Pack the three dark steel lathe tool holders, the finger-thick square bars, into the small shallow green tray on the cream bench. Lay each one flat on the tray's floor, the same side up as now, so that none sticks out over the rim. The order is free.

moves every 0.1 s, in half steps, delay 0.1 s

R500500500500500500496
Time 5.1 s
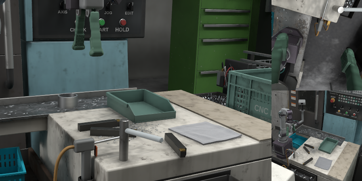C513 R473529474501600500547499412100

R502506508
R505518520500502500488
R510534538501508497500
R517546555503514494489
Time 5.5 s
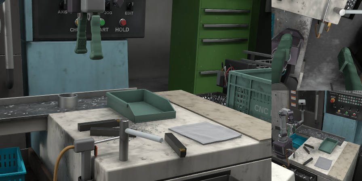C513 R474533479501600500545499410087

R523558568505522493500
R524566578504526491488
R525572580505528488500
R525576576505530488488
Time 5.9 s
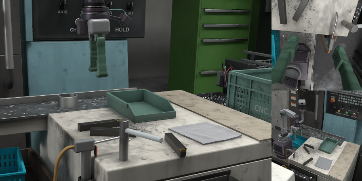C513 R479548495509600502527499404065

R522582566505530488500
R518592556502530487492
R514590545502526487500
R511584531501522490500
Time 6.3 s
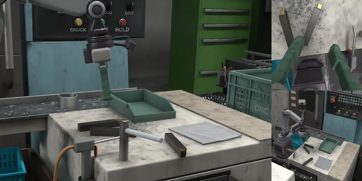C513 R483567508518598501506500400048

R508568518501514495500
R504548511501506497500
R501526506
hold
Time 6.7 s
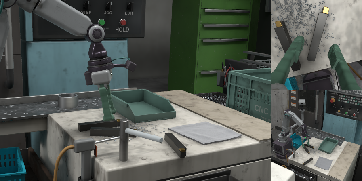C513 R485578511520598499499500400048

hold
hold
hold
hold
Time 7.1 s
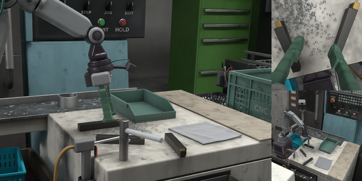C513 R485578511520598500499500400048

hold
hold
R503500482500500500484
R509502460500498500500
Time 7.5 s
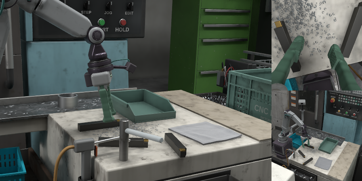C513 R485578510520598500499500400042

R515502438502496499500
R517502426502494499500
R518516432500494500500
R517530449
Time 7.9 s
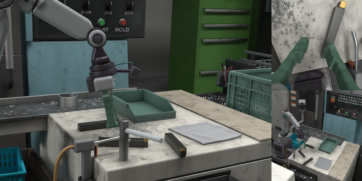C513 R489580495521598502503501400032

R514534471
R508532491
R506530499
R504528500
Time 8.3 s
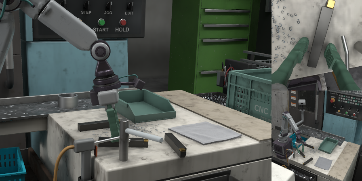C513 R491587492520598501503501400032

R504516500
hold
hold
hold
R498500501500498500468
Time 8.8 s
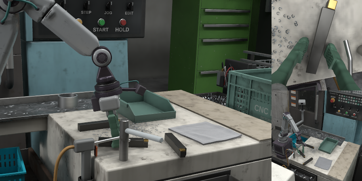C513 R491589492521598501503500400032

hold
hold
hold
hold
